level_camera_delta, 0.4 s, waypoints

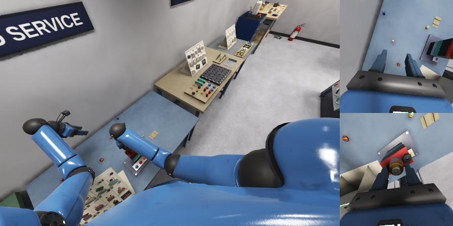R -256 718 264, -1 100 2, 88 0 48, 47. L -559 649 339, 20 90 38, 88 0 -48, 51. Base. Camera 1745, 0 80 60, 100 0 0

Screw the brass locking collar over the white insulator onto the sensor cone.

R500500501500489500494 L500500500 B500500499
